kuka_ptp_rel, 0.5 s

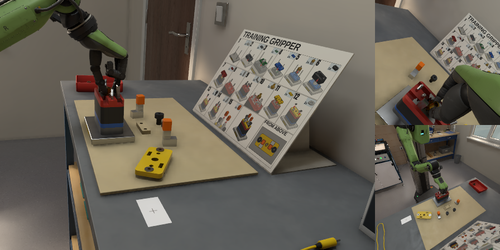R joints 20 5 100 -83 0, 578 -197 123, 0 -7 -100, 100 -3 0, 2, tips 16 36 125, 16 60 126, 6 44 66, -10 42 59. Torso joints 817. Base. Camera 258 -916 340, 58 73 -36, 80 -59 9

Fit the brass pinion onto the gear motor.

PTP_REL {A1 -0.02, A2 0.01, A3 0.06, A4 -0.03, A5 0.01}
GRIP(18.1)
SET_thumb({thumb_x -0.2, thumb_y -12.8, thumb_z -0.1})
SET_index({index_x -0.3, index_y 11.0, index_z -0.1})
SET_middle({middle_x 0.1, middle_y 0.5, middle_z 3.1})
SET_ring({ring_x 0.0, ring_y -1.1, ring_z 4.0})
